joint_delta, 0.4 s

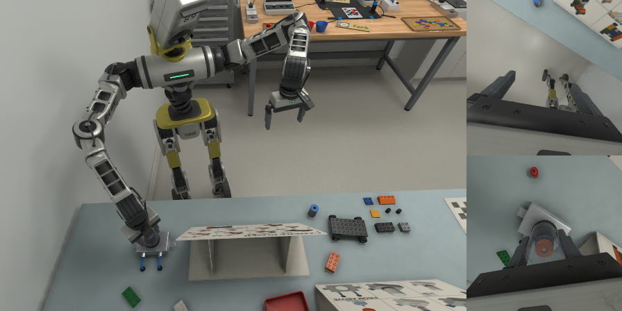R joints 89 25 -109 50 -78 75 -6, 592 -240 84, -1 0 -100, -49 87 0, 55. L joints -38 132 49 91 121 -92 31, 447 300 343, 0 0 -100, 0 -100 0, 110. Torso joints 484. Base. Camera 1018 -54 958, -61 18 -77, 30 95 -1

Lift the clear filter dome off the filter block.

R499502502502498497491524 L501499500501500500501500 B500500500
